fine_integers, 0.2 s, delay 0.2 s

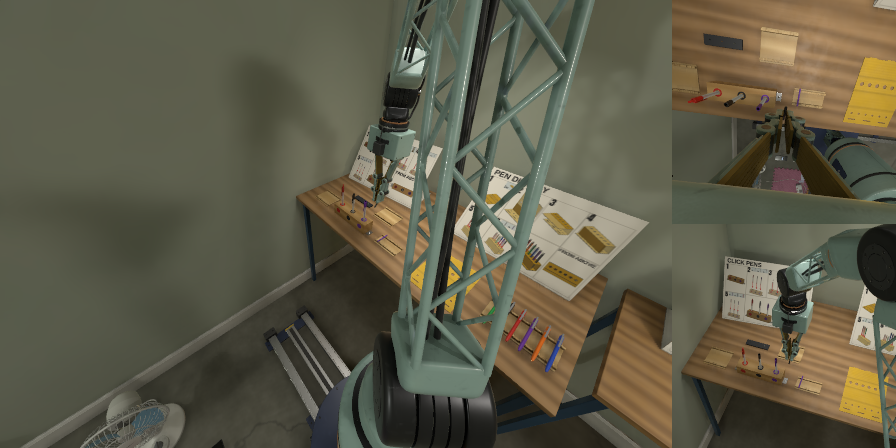R 477 -398 205, -1 9 -100, -100 0 1, 5. Camera 45 157 684, 58 -47 -67, -63 -78 0
47681,-39801,20518,-21793,21847,1058,450

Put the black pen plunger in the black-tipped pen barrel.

52711,-38920,21266,-23184,23271,-2418,1
